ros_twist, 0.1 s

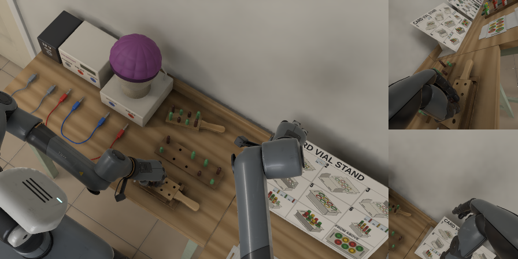R 520 -312 467, 0 0 -100, 100 0 0, 96, tips 17 -13 122, 29 106 123, 6 107 125, -18 107 121. L 402 -49 47, 3 -6 -100, -71 71 -6, 2, tips 17 -37 123, 24 -56 125, 6 -56 124, -14 -43 57. Camera 34 -280 1439, 39 14 -91, 53 -85 9

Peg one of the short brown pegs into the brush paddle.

right_twist: {linear: {x: 0.000, y: 0.000, z: 0.000}, angular: {x: 0.00, y: 0.00, z: 0.00}}
right_gripper: {position: 0.096}
right_thumb: {thumb_x: 0.000, thumb_y: 0.000, thumb_z: 0.000}
right_index: {index_x: 0.000, index_y: 0.000, index_z: 0.000}
right_middle: {middle_x: 0.000, middle_y: 0.000, middle_z: 0.000}
right_ring: {ring_x: 0.000, ring_y: 0.000, ring_z: 0.000}
left_twist: {linear: {x: 0.000, y: 0.001, z: -0.009}, angular: {x: 0.00, y: 0.00, z: 0.00}}
left_gripper: {position: 0.000}
left_thumb: {thumb_x: 0.000, thumb_y: 0.013, thumb_z: 0.009}
left_index: {index_x: 0.000, index_y: 0.000, index_z: 0.000}
left_middle: {middle_x: 0.000, middle_y: 0.000, middle_z: 0.000}
left_ring: {ring_x: 0.000, ring_y: 0.000, ring_z: 0.000}
